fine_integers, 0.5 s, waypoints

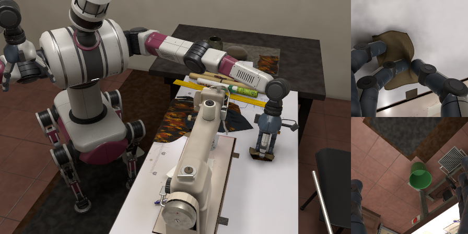R 400 -250 1033, 0 0 -100, 0 100 0, 126, tips 0 -75 145, 23 74 147, 0 74 147, -23 74 147. L 872 409 791, 21 -27 -94, 57 -74 35, 1, tips 0 11 145, 23 -39 146, 0 -8 146, -23 -32 146. Camera 1491 -300 1649, -68 39 -62, 49 87 0
39962,-25009,103320,27,-31414,19,12610,0,-7536,14506,2303,7370,14671,0,7370,14671,-2303,7369,14671,87247,40927,79106,26534,9073,1673,84,0,1064,14474,2303,-3855,14615,0,-789,14615,-2303,-3177,14647

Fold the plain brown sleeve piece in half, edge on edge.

40078,-24967,103299,20,-31254,-15,12610,0,-7528,14510,2303,7361,14675,0,7361,14675,-2303,7361,14675,87249,40924,78506,26491,9076,1686,512,0,1665,14474,2303,-3941,14629,0,-1089,14615,-2303,-3401,14716
